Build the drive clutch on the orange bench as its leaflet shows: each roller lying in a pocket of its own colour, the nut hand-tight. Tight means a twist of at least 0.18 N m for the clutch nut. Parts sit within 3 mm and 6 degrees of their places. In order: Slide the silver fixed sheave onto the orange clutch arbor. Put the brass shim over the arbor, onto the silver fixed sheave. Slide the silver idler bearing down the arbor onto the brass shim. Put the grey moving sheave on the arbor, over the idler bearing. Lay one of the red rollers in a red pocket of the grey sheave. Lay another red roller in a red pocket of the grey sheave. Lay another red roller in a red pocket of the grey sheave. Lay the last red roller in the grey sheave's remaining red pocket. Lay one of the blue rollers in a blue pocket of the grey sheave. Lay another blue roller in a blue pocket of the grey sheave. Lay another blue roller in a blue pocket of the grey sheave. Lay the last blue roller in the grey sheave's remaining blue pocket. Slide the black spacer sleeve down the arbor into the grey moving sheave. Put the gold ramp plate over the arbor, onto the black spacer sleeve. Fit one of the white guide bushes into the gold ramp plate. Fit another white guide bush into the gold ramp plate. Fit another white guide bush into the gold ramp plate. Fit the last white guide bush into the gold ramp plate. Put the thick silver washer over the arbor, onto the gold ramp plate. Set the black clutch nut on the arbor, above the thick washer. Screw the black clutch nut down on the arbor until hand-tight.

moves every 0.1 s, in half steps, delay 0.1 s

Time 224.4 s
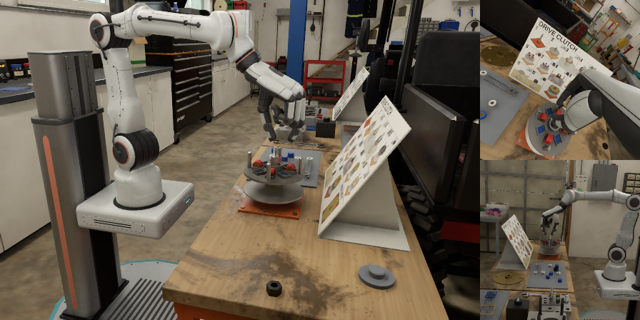C519 R526559477503600508598498481013t521542677i522591678m509562605r486557593l470556584e402497525

R535502585514494498500
R532504584515494500500
R527510582515492500500
R521518583516492497500
R516528583518492496500
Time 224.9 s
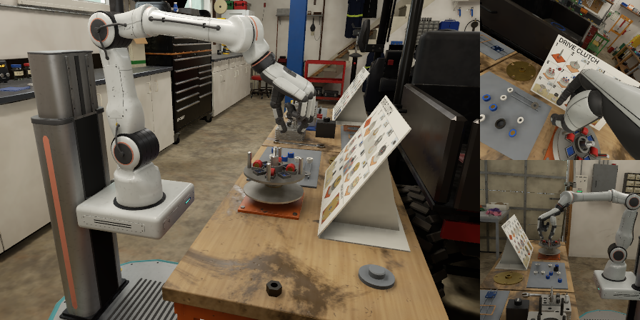C519 R534560499502598519599500486013t521542677i522591678m509562605r486557593l470556584e403497522

R513532584519494498500
R512534583519494498500
R511534581519492498500
R512536583519492498500
R510538584519492498500
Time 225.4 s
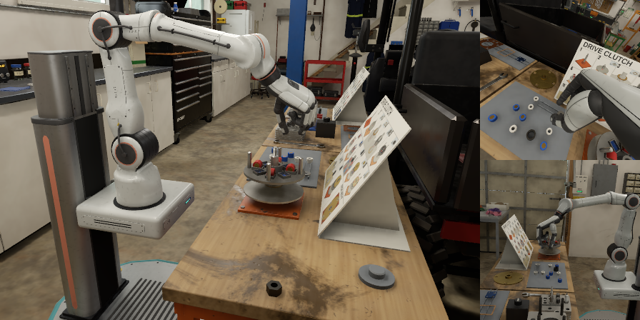C519 R539568525501594535600501494013t521542677i522591678m509562605r486557593l470556584e405496520

R507538583519492498500
R507538583519494498500
R509536582519494498500
R508538578519492498500
R507542563516494497500
